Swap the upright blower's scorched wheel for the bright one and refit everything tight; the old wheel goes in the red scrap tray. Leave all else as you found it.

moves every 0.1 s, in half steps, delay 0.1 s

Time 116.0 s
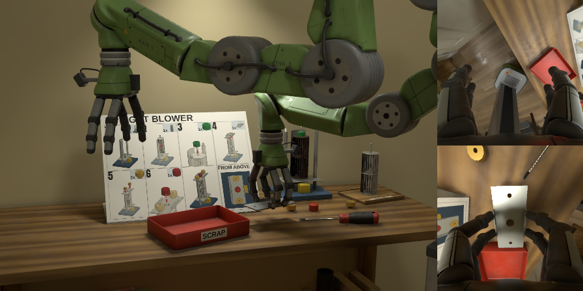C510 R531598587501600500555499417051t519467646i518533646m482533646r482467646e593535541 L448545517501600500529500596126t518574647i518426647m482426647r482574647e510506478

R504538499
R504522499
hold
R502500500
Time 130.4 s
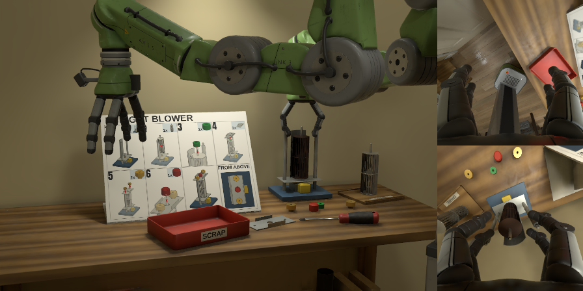C510 R560562651501600499401501512061t519461646i518538647m482539647r482461647e588514581 L448545518501600500529500596126t518574647i518426647m482426647r482574647e510506478

R503522496
hold
R500502498
hold
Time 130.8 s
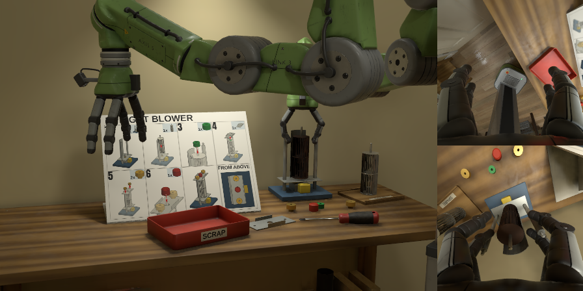C510 R560566650500600499401500512061t519461646i518538647m482539647r482461647e589517580 L448545518501600500529500596126t518574647i518426647m482426647r482574647e510506478

hold
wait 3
R501496496
hold
hold
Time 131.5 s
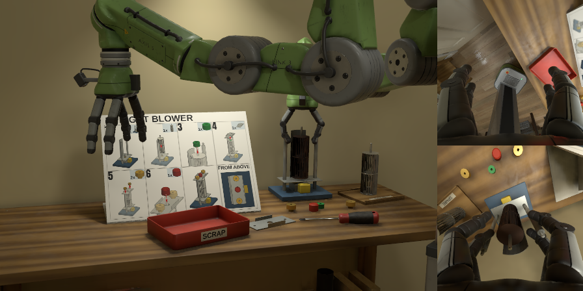C510 R560566650500600500401500512061t519461646i518538647m482539647r482461647e589517580 L448545518501600500529500596126t518574647i518426647m482426647r482574647e510506478

hold
Rt500505500i500494500m500494500r500506500
R503498496t500511500i500489500m500489500r500511500
Rt500512500i500488500m500488500r500512500
Rt500505500i500492499m500492499r500508499
Rt500509497i500484495m500483495r500517495
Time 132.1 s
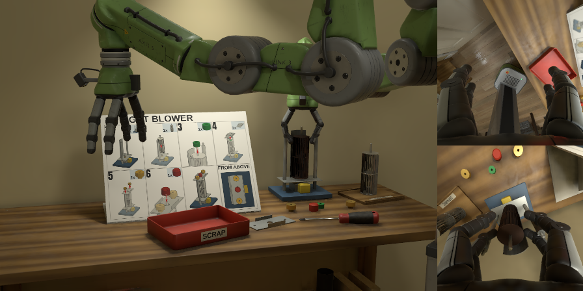C510 R560566650500600500401500512040t519472646i518528647m482531647r482469647e589517580 L448545518501600500529500596126t518574647i518426647m482426647r482574647e510506478

R500496498t500515494i500476491m500472490r500528490
R500482498t500515494i500478491m500470489r500530489
R500468498t500509497i500488496r500529490
R500458498t500488505i500519507m500495500r500505500
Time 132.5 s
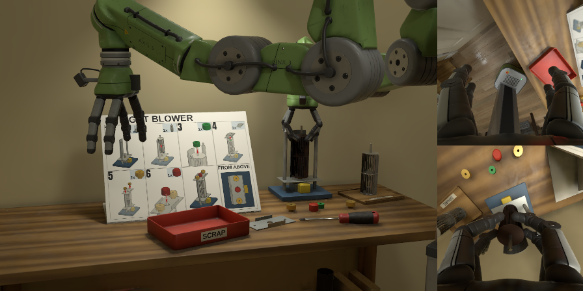C510 R560564650500600500401500512002t519487641i518505638m482530646r482470646e588515580 L448545518501600500529500596126t518574647i518426647m482426647r482574647e510506478

R503452496t500486506i500522509
R503454494m500494500r500507500
R504462489m500492500r500508500
R508476477m500491499r500509499
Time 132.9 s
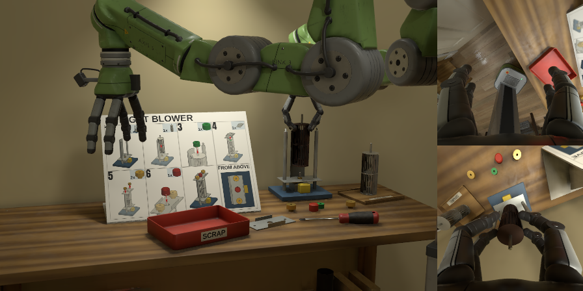C510 R560556650500600500401500512033t519475646i518524646m482531647r482469647e588512580 L448545518501600500529500596126t518574647i518426647m482426647r482574647e510506478

R511488465m500490499r500510499
R508494457m500489498r500511498
R505498452m500488498r500512498
R494500446500496500500m500487497e506500458
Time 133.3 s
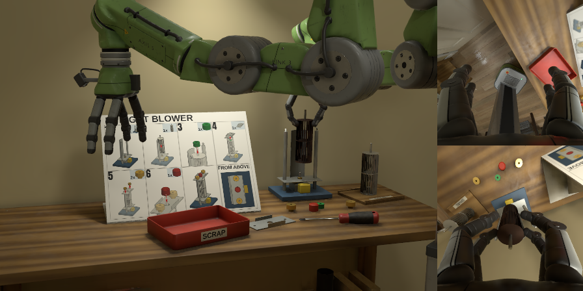C510 R562552642500600500401500512035t519474646i518526647m482531648r482469648e591512573 L448545518501600500529500596126t518574647i518426647m482426647r482574647e510506478

R479502439500494500500m500486497r500513497e500496455
R457504429498490500500m500486496r500514496
R439508417498484500500m500485496r500515496
R426508408500480500500m500484496r500516496e487502451
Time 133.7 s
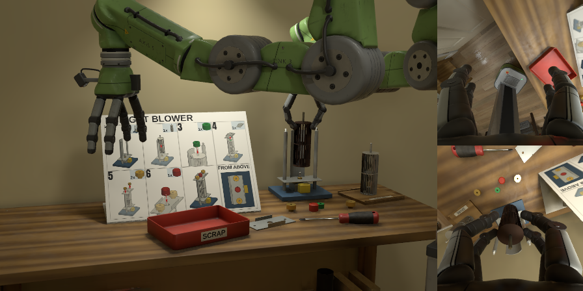C510 R555553628500600500400500506035t519474646i518526647m482530648r482470648e590514562 L448545518501600500529500596126t518574647i518426647m482426647r482574647e510506478

R419510403500476500500m500483496r500516496
R417510403498474500500m500483495r500517495
R417510404498474500500m500482495r500518495
R416512408498472502500m500481495
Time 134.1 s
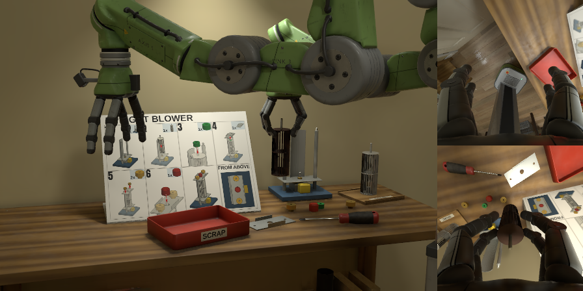C510 R539555610501600501401501490035t519474646i518526647m482530648r482470647e588514554 L448545517501600500529500596126t518574647i518426647m482426647r482574647e510506478

R413510410498472502500m500481494r500519494
R413510410500472502500m500480494r500520494
R416510408500472502500m500479494
R416510408498472502500m500479494r500521494e457498481
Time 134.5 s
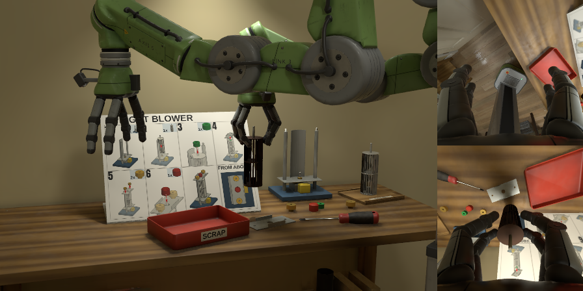C510 R520558591501600501405501469035t519474646i518526647m482530647r482470647e581516548 L448545518501600500529500596126t518574647i518426647m482426647r482574647e510506478

R415510410498474502500m500478493r500522493e452496483
R422512418500480502500m500477493r500523493e452498483
R430516428500484502500
R444518442500486502500m500476492r500524492
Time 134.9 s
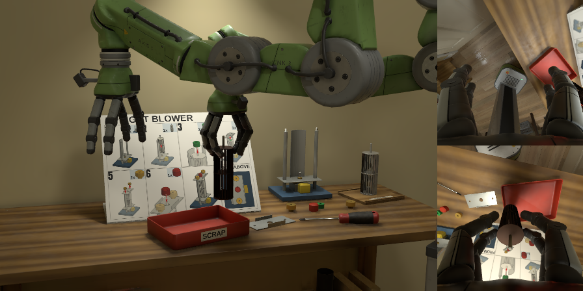C510 R502561572502600500412501452035t519474646i518526647m482530647r482470647e571516544 L448546517500600500529500596126t518574647i518426647m482426647r482574647e510506478

R459522458500490502500m500475492
R476522475499494504500r500525492
R492520490m500474491r500526492
R500512498m500473491
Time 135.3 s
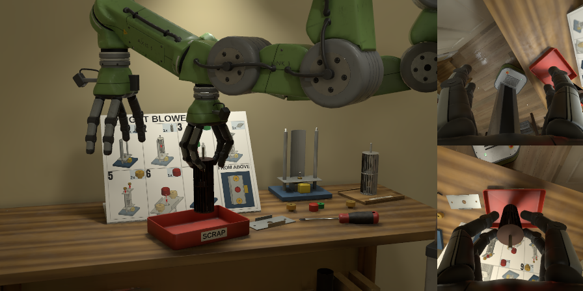C510 R491566562501600500416501445035t519474646i518526647m482530647r482470647e564517541 L447546517501600500529500596126t518574647i518426647m482426647r482574647e510506478

Rr500527491
Rm500472491r500528491
Rm500472490
Rm500471490r500529490
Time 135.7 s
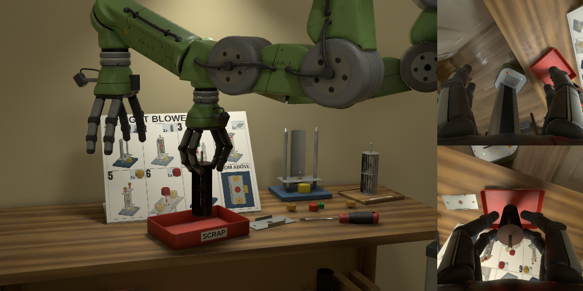C510 R491568561500600500416500445035t519474646i518526647m482530647r482470647e564518541 L448545517501600500529500596126t518574647i518426647m482426647r482574647e510506478

Rm500470490r500530490
R504498503
R506498503m500469489r500531489
hold
Rm500468488r500532489
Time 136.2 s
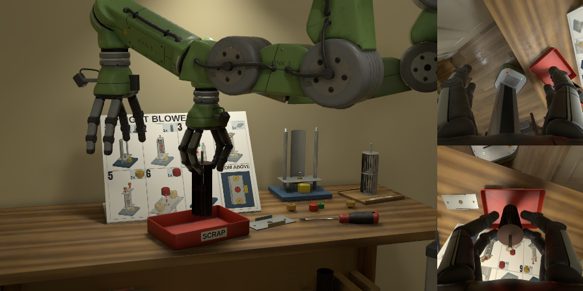C510 R491568562500600500416500445035t519474646i518526647m482530647r482470647e565519541 L448546517501600500529500596126t518574647i518426647m482426647r482574647e510506478

hold
Rm500467488r500533488
R502508500m500466487r500534488
R504524501
R504536501m500465487r500535487
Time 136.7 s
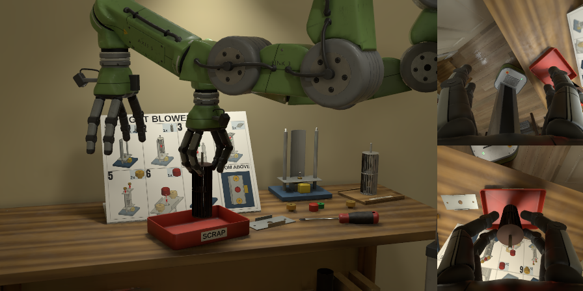C510 R491570562500600500416500445035t519474646i518526647m482530647r482470647e565519541 L448546517501600500529500596126t518574647i518426647m482426647r482574647e510506478

R504542499
R502538500m500464486r500536486
R502526500
R502512500m500463485r500537486
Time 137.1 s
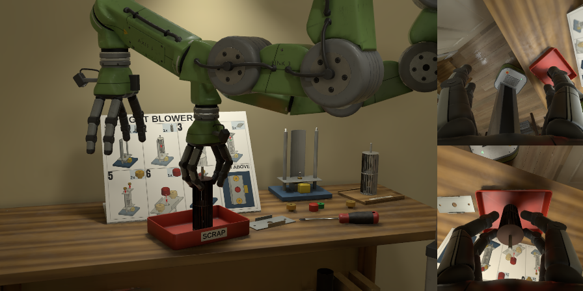C510 R491578562501600500416501445035t519474646i518526647m482530647r482470647e565523541 L448546517501600500529500596126t518574647i518426647m482426647r482574647e510506478

R504504499r500537485
Rm500462485r500538485
hold
Rm500461484r500539484
hold
